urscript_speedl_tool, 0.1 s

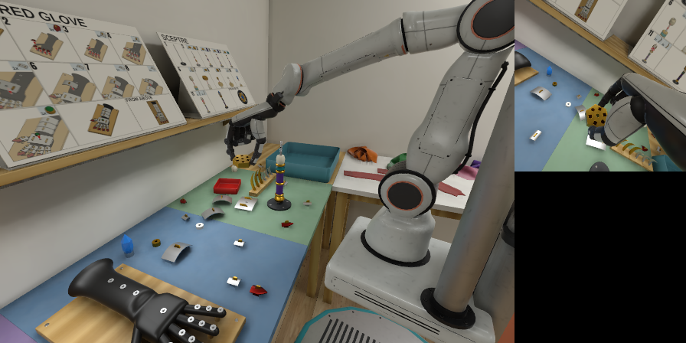R -49 257 767, -13 99 -8, -92 -9 38, 33, tips 21 28 176, 21 102 178, 9 63 89, -14 60 80, -31 59 72. Base. Camera 1281, 0 37 93, 100 0 0

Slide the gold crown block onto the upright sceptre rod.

speedl(in_tool([-0.147, -0.097, -0.106, 0.17, 0.15, -0.59]), a=5)
rq_move(222)
set_thumb([0.000, 0.000, 0.000])
set_index([0.000, 0.000, 0.000])
set_middle([0.000, 0.000, 0.000])
set_ring([0.000, 0.000, 0.000])
set_little([0.000, 0.000, 0.000])
set_base([0.000, 0.000, 0.00])
